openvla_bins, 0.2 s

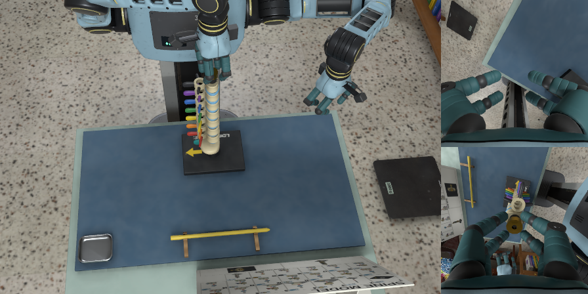R -18 -169 1114, -2 55 83, -29 -80 52, 19, tips 18 -17 131, 19 17 131, -19 17 131, -19 -17 131. L 276 -107 1294, -1 53 85, -77 54 -34, 35, tips 18 25 110, 19 -25 110, -19 -25 109, -19 25 109. Base. Camera 1219, 1 -53 -85

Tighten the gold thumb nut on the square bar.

127 128 128 129 83 56 43 128 128 128 128 128 128 128 128 128 128 128 128 128 128 128 128 128 128 80 128 128 128 128 128 128 128 128 128 128 128 128 128 128 128
